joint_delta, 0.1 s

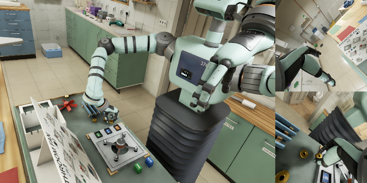R joints 70 54 -93 90 145 -90 -96, 361 -217 890, 0 0 -100, -94 34 0, 7, tips 12 25 104, 14 53 105, 5 37 56. L joints 106 74 -62 90 124 -110 76, 511 267 1368, 0 0 -100, -100 0 0, 81, tips 13 10 103, 18 -89 104, 3 -90 105. Torso joints 335. Base. Camera 797 367 1512, -62 -60 -51, -75 65 14

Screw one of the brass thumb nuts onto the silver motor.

R534484504496532503546493t501512497i501489497m500500499 L500500500499500500499500 B500500500
